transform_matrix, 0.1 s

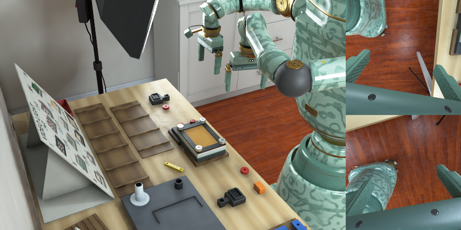R 347 -366 118, 1 0 -100, 2 -100 0, 110. L 333 -136 143, 1 0 -100, 97 -26 1, 110. Base. Camera 1016 827 825, -33 -75 -57, -92 40 -1
right matrix: 1.000 0.024 0.011 0.347 0.024 -1.000 0.000 -0.366 0.011 0.000 -1.000 0.118; gripper: 0.110
left matrix: 0.261 0.965 0.007 0.333 0.965 -0.261 0.003 -0.136 0.005 0.006 -1.000 0.143; gripper: 0.110
base: 0.000 0.000 0.000

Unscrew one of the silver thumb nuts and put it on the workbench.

right matrix: 1.000 0.024 0.010 0.347 0.024 -1.000 0.000 -0.366 0.010 0.001 -1.000 0.118
left matrix: 0.262 0.965 0.006 0.333 0.965 -0.262 0.003 -0.136 0.004 0.005 -1.000 0.143
base: 0.016 0.000 0.001
